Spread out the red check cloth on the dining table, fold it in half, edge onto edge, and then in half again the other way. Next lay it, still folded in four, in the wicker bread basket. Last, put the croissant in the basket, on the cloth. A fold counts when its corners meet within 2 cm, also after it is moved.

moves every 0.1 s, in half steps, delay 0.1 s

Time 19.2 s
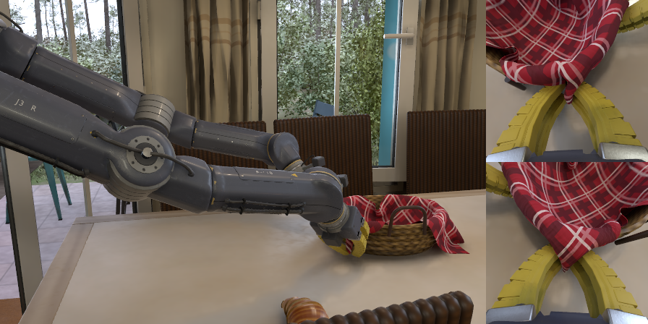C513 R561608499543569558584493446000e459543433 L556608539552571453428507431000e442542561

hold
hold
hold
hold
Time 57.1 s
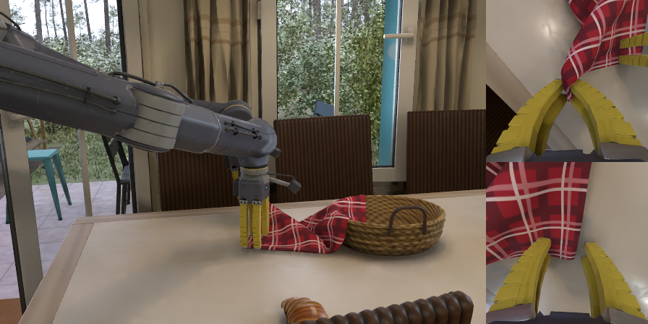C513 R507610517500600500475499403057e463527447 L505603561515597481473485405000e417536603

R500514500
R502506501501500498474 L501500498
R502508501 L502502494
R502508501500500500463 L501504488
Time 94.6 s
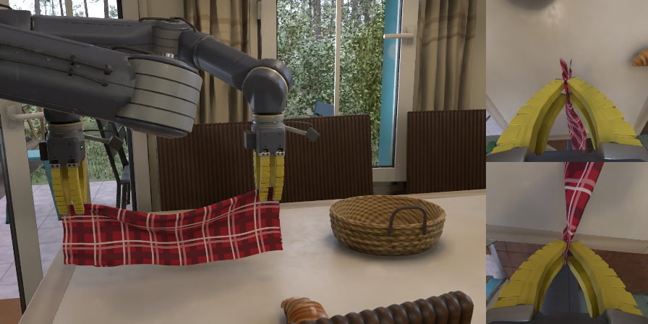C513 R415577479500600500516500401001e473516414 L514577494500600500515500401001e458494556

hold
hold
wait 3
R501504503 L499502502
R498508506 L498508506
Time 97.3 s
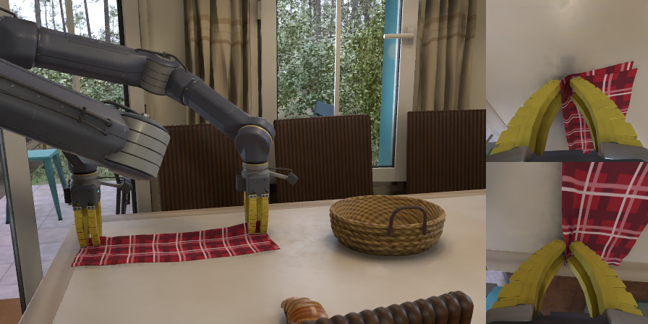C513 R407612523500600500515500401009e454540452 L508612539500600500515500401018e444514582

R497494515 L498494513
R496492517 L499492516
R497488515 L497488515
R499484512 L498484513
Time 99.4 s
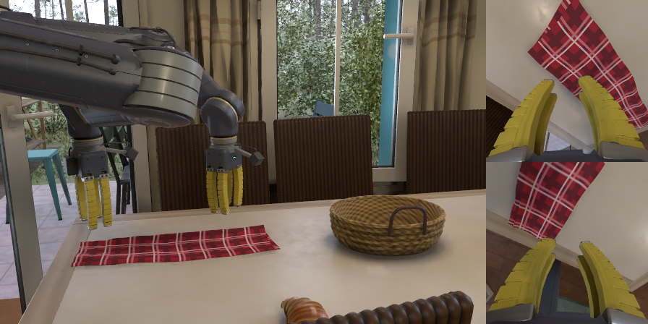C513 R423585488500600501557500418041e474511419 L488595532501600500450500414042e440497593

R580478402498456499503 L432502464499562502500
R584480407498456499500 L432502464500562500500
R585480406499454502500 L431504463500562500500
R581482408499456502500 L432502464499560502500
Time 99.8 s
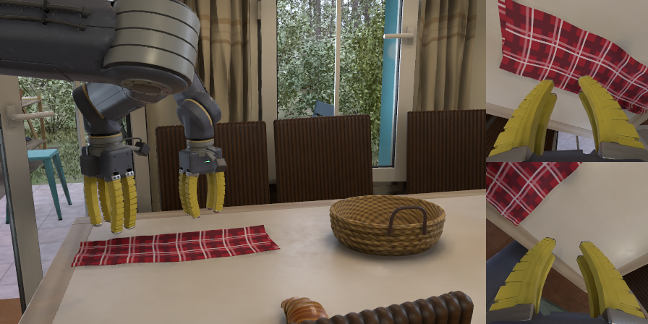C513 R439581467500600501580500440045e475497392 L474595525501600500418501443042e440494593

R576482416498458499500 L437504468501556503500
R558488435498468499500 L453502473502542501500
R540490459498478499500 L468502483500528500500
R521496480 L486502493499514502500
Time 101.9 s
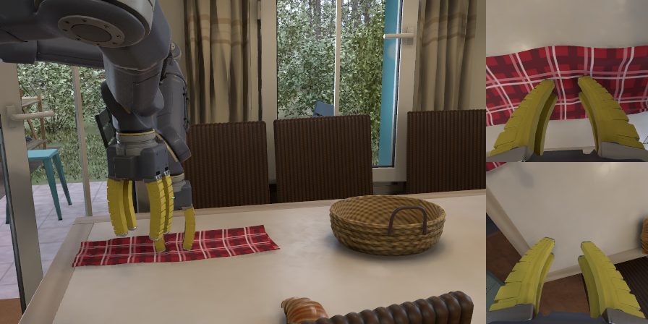C513 R456576448500600500595500469045e469484369 L459612515500600500401500484036e444505585

L498508506500500500490
L498508506500500500490
L498508506500500500490
L498508506500500500490
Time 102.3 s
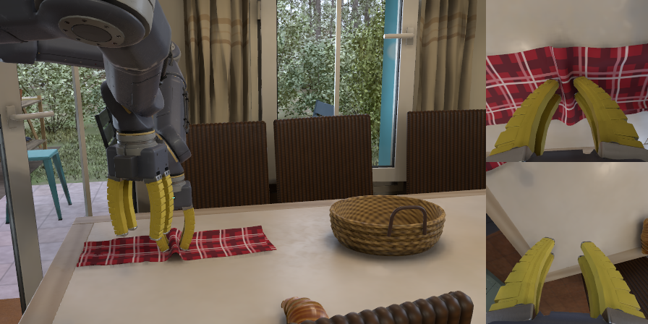C513 R456576448500600500595500469045e469484369 L459613516500600500401500484024e444505586

L498508506500500500491
L497508505500500500492
L498506503500500500494
L499506502502500501495
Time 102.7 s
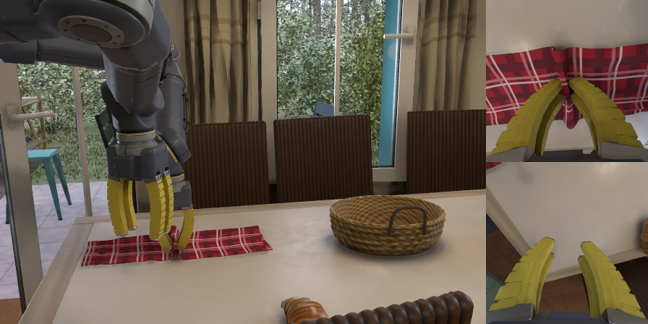C513 R456576448500600500595500469045e469484369 L458613517500600500401500484009e443505586

hold
hold
L499502502
L500500500500500500490
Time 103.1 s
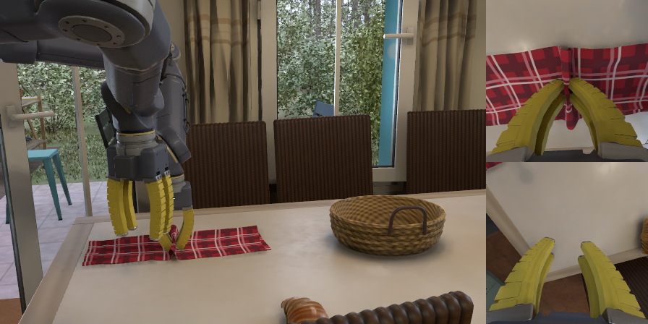C513 R456576448500600500595500469045e469484369 L458613517500600500401500484003e444505586

L500500500
hold
hold
L503488499
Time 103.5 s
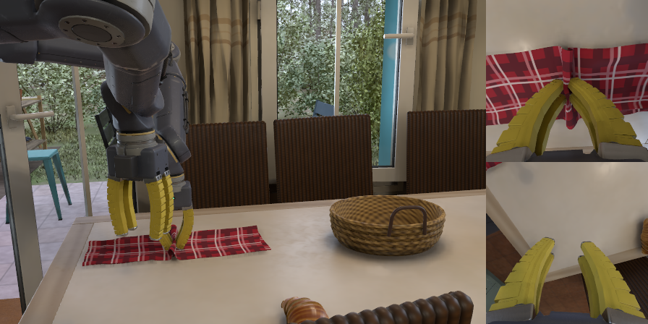C513 R456577448500600500595500469045e469484369 L458613517500600500401500484002e444505586

L507472500
L516446501
L521422502
L525404502
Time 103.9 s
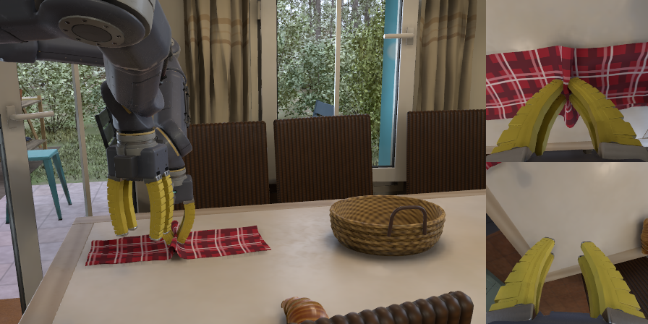C513 R456577448500600500595500469045e469484369 L461605517500600500401500484002e444497588

L529398503
L538398504
L547404505
L559410506
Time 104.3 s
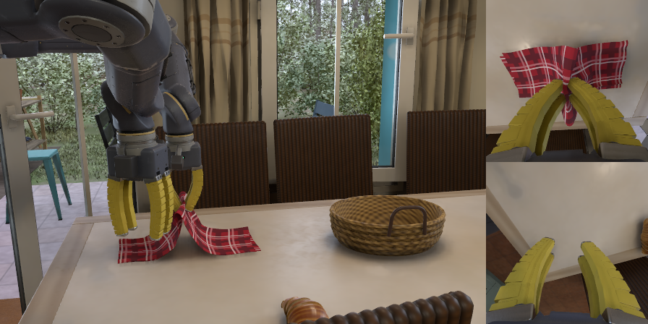C513 R456577448500600500595500469045e469484369 L466587518500600500401500484002e443486589

L567414509
L573418510
L574420509
L574428509e505454479
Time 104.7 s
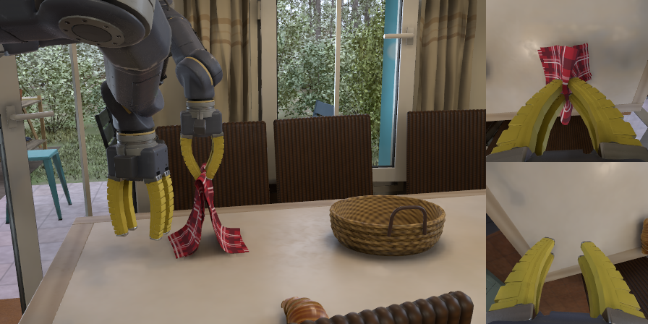C513 R456577448500600500595500469045e469484369 L479569519500600500401500484002e442474589

L571438509e506460477
L564450509
L555460508
L540474505
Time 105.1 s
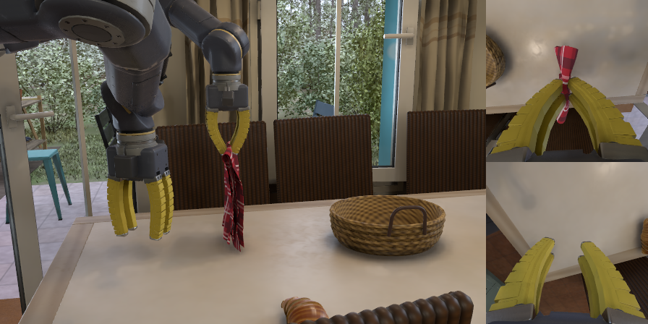C513 R456577448500600500595500469045e469484369 L495555521500600500401500484002e444466583

L527484503
hold
hold
L500500500
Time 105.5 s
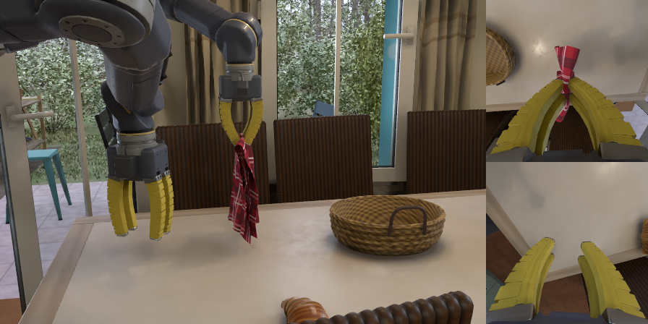C513 R456577448500600500595500469045e469484369 L500552521500600500401500484002e445465582

hold
hold
hold
hold
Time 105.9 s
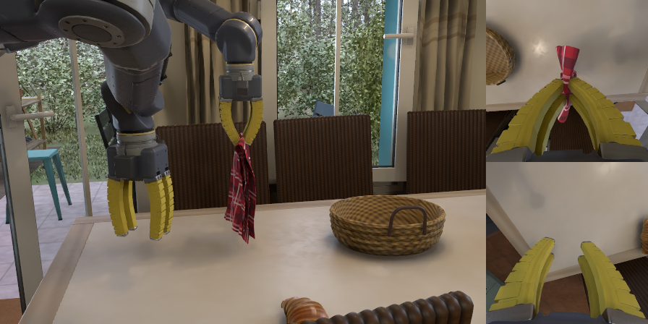C513 R456577448500600500595500469045e469484369 L500552521500600500401500484002e445465582

hold
hold
hold
hold
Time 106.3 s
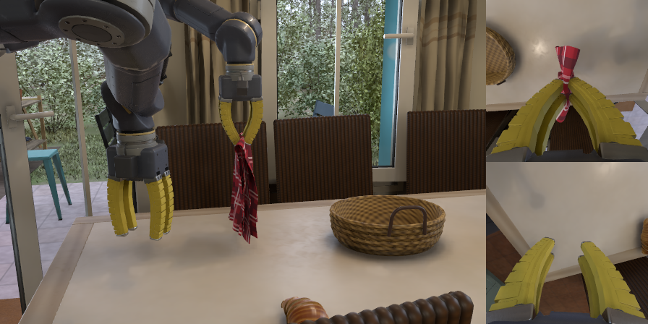C513 R456577448500600500595500469045e469484369 L500552521500600500401500484002e445465582

hold
hold
hold
hold
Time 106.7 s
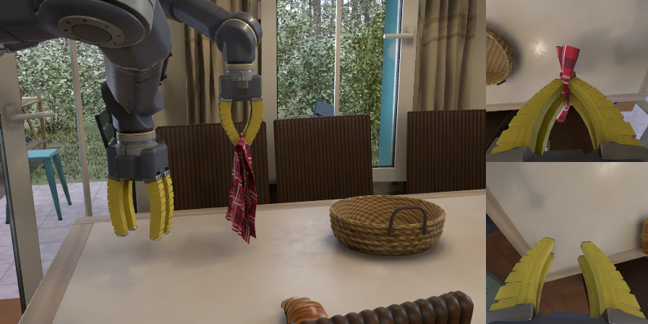C513 R456577448500600500595500469045e469484369 L500552521500600500401500484002e445465582

hold
hold
hold
hold
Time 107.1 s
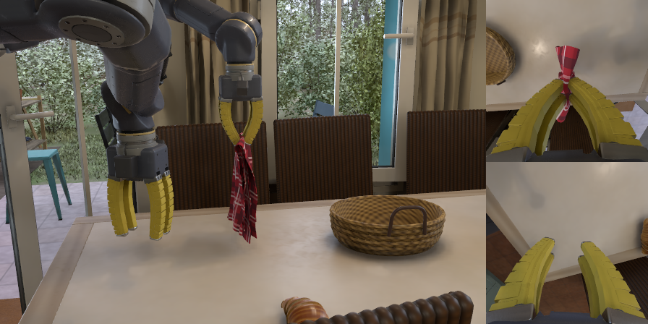C513 R456577448500600500595500469045e469484369 L500552521500600500401500484002e445465582

hold
hold
hold
hold
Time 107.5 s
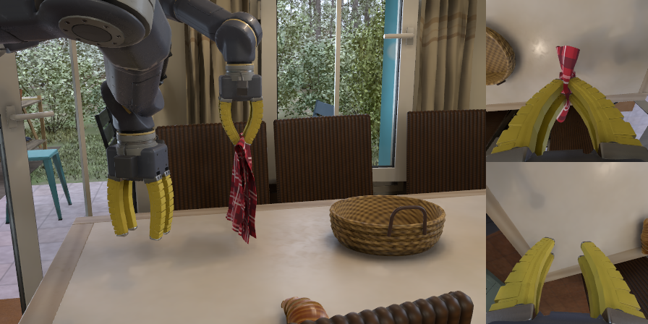C513 R456577448500600500595500469045e469484369 L500552521500600500401500484002e445465582

hold
hold
L497502501
L493506500
L484512499
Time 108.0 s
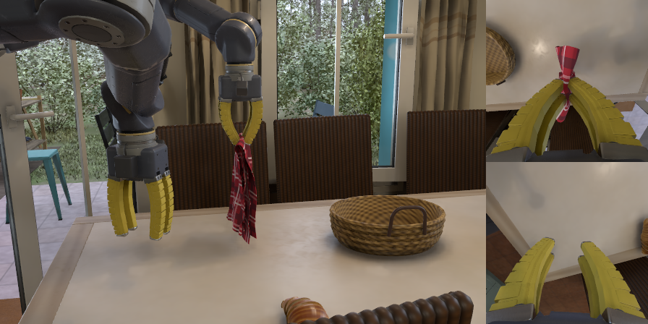C513 R456577448500600500595500469045e469484369 L499553521500600500401500484002e445465582

L478518497
L465524495
L452532492
L436538491
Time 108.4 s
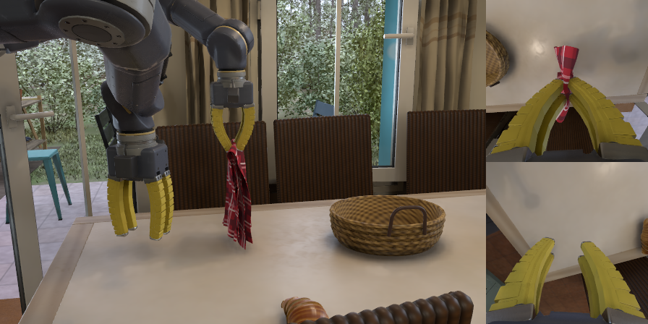C513 R456577448500600500595500469045e469484369 L494556521500600500401500484002e444466584

L425544490
L413550490
L407556488
L407564488
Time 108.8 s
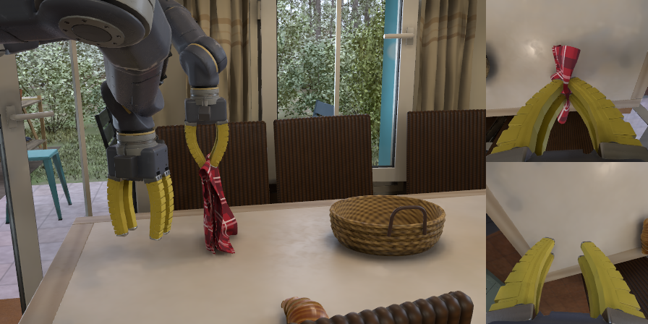C513 R456577448500600500595500469045e469484369 L475567519500600500401500484002e442472589

L411572488
L414578488
L416580489
L417582487
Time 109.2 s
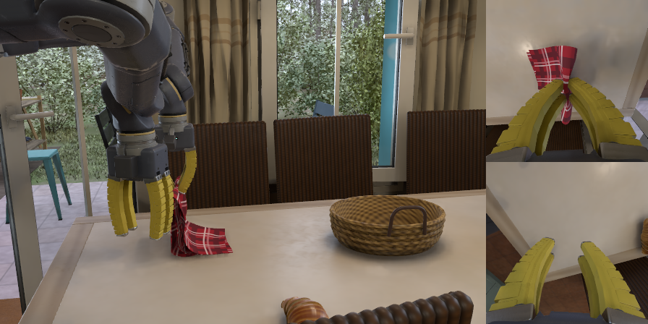C513 R456577448500600500595500469045e469484369 L459581517500600501401500484002e442480591

L419582489
L419580489
L419576489e502570489
L423568489e501564488
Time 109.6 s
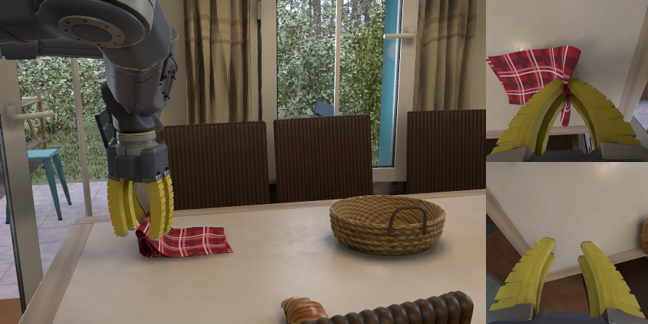C513 R456577448500600500595500469045e469484369 L440600514500600500401500484002e443498589

L427556490e499560490
L433544491e497552491
L441534494e497544491
L456522494e497532493
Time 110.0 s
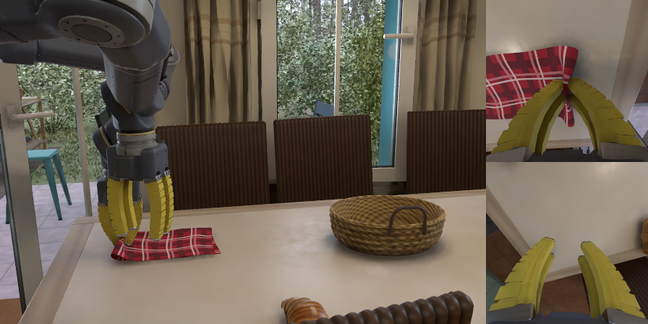C513 R456577448500600500595500469045e469484369 L427609513500600500401500484002e443509587

L472514495e498520496
L487506498
hold
hold
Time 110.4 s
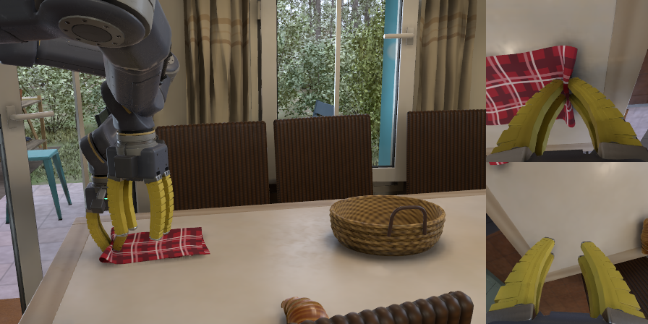C513 R456577448500600500595500469045e469484369 L423611512500600500401500484002e442512586

L498500499500500500515
L496500499500500500530
L491498499
L488496499500500500531
L487494498
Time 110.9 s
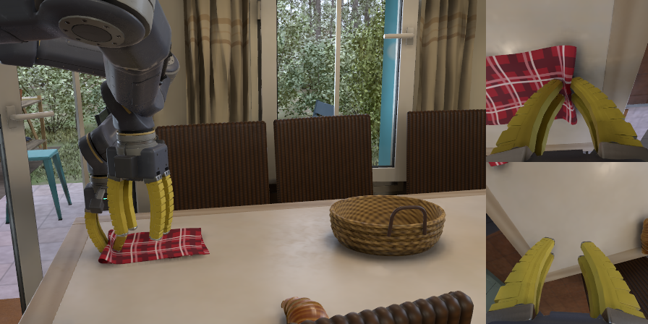C513 R456577448500600500595500469045e469484369 L422611512500600500401500484021e442512586

L482494498500500500508
L478492497
L475492498500500500503
L475490498
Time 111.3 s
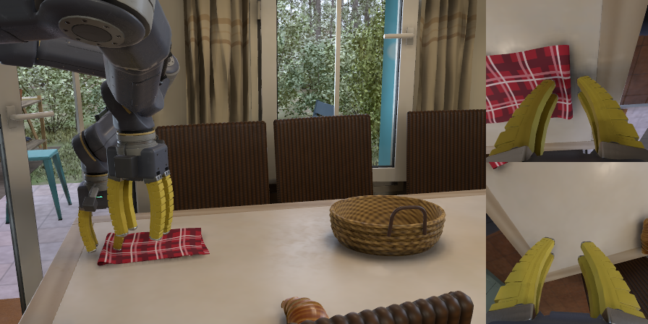C513 R456577448500600500595500469045e469484369 L418609512500600500401500484041e442513585

R502502501500502500500 L478490497
R506504516500508500500 L485486497
R511508537500518500495 L496484499500500500507
R523516566500534500500 L504476501
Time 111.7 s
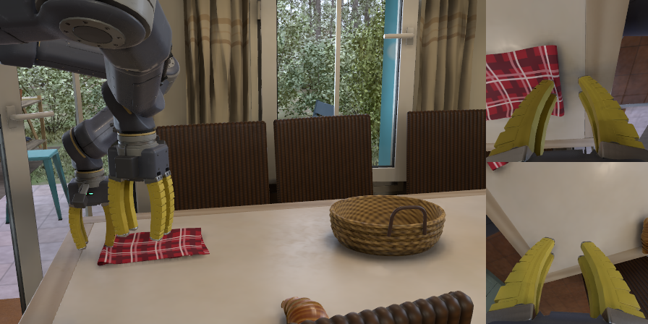C513 R457577450500600500594500465045e470486372 L414607511500600500401500484046e443513585

R531524586500546500493e525536582 L506470499
R538530598500550500500 L507472500
R541532600501546498494 L508480503
R545534598501544498500 L508486503
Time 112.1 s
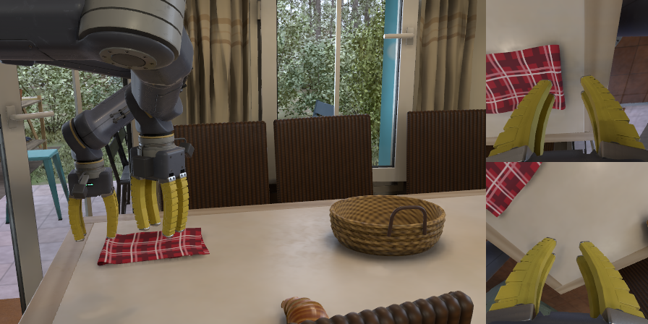C513 R463581465499600500581500441040e474492385 L415602511500600500401500484050e443509585

R545536598501544498497 L509490501
R545538598501544498500 L509492501
R545538598501542498497 L510492499
R548538597501542498500 L509490501
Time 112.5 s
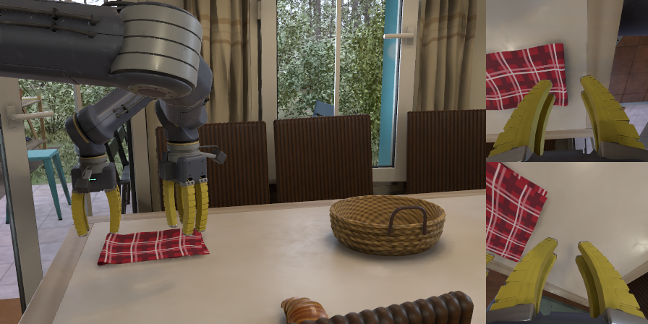C513 R473589487499600500556500417034e475504408 L417599512500600500401500484050e443506586

R546536596501542498497 L509490501e502482501
R546536596501542496500 L509490501
R542534591501540496497 L509492501
R536528572502532497500 L507494500
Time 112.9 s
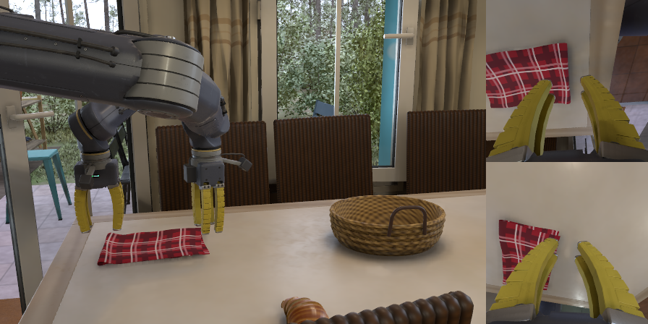C513 R481596504499600499532500405032e473511423 L418598512500600500401500484050e444504586

R525520548501522498500 L504496501
R516510523
R506504509501504498500
R503500499 L500500500
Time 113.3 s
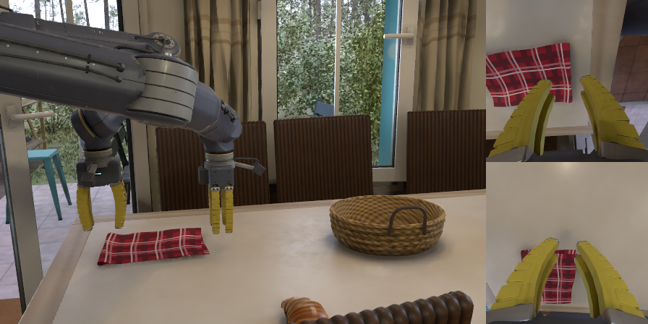C513 R487600516499600499516500401031e470516436 L420597512500600500401500484050e444502587

R501500498501500498500
R500500500
R499512502
R498526503
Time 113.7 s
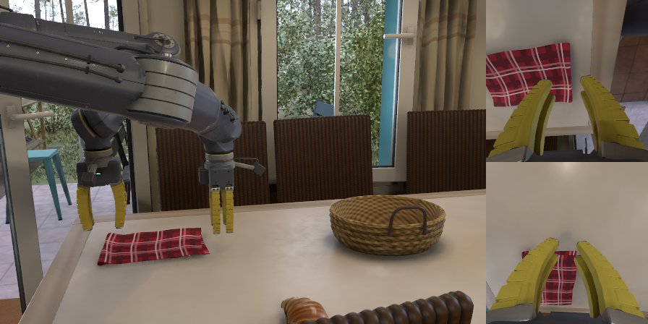C513 R487601516500600500516500401031e470516435 L420597512500600500401500484050e444502587

R495542504
R494550501
R493548500
R493536500
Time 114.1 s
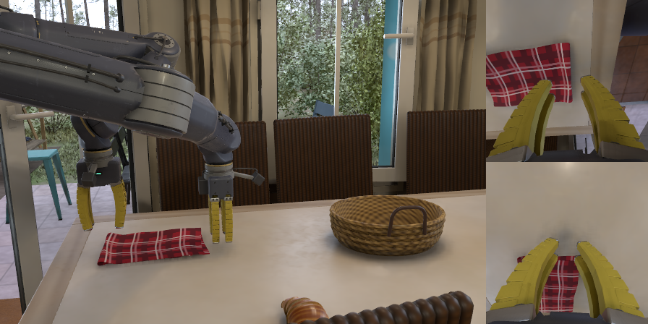C513 R486608516500600500515500401031e468521437 L420597512500600500401500484050e444502587

R491520499
R487510498
R481504497
R472504495
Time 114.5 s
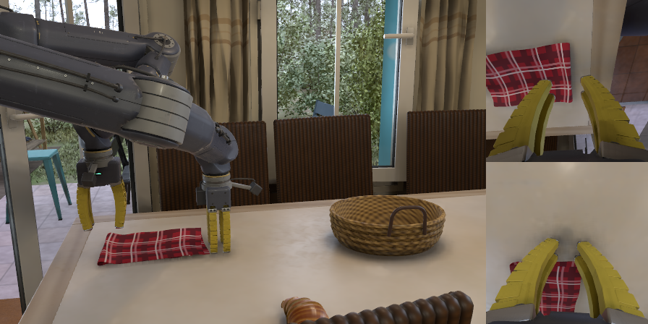C513 R485613516500600500515500401031e467524437 L420597512500600500401500484050e444502587

R469504496
R468504498
R469504496
R472504495
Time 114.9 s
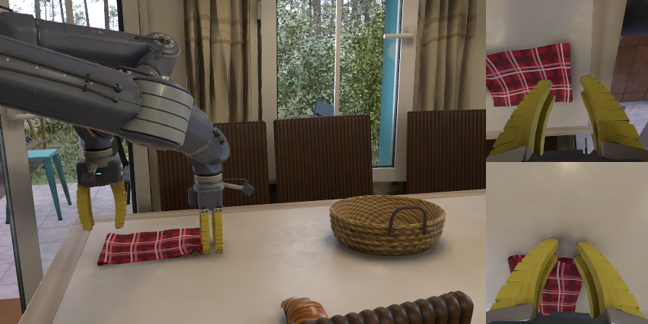C513 R479613516501600500515500401030e467524435 L420597512500600500401500484050e444502587

R479504495
R485504497
R491504499
hold
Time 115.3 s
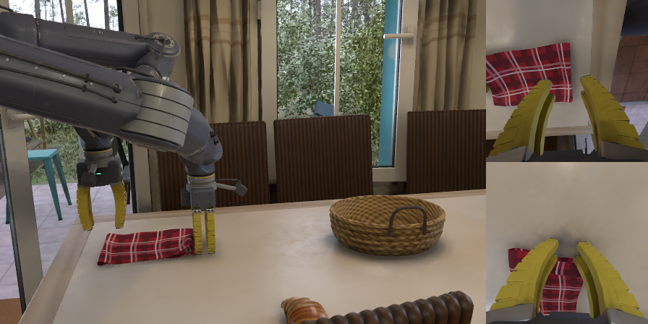C513 R476613515500600500516500401030e467524434 L420597512500600500401500484050e444502587

hold
hold
R500494500
R506482499
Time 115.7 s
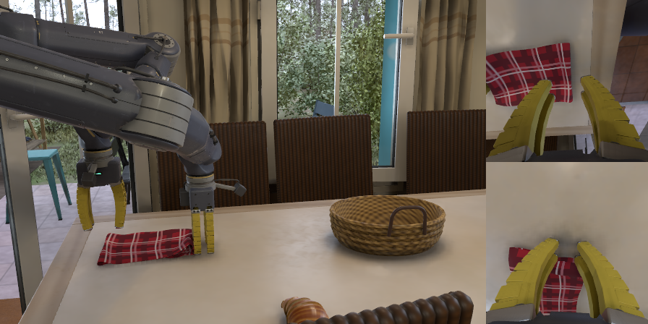C513 R476613515500600500516500401030e467524434 L420597512500600500401500484050e444502587

R515464496500502500500 L503500499
R524452490500508500507 L509500501
R537450470500520500500 L525498502
R551456450500532500516 L541496504500500500497
